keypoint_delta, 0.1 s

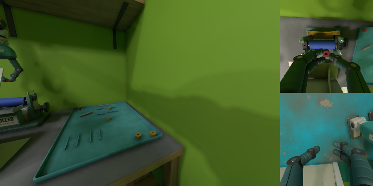R 99 699 -466, 0 100 0, -41 0 91, 33, tips 0 -26 146, 12 24 147, -12 24 147. L -619 15 442, 0 100 1, 90 -1 44, 8, tips 0 14 145, 12 -14 147, -12 -9 145. Base. Head 46 11. Camera 1046, 0 19 98, 100 0 0

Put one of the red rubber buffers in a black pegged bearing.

R500500500502500496498500504t500500500i500500500m500500500 L448505470493501492506500503t500497499i500506498m500498501 B500500500 E500500
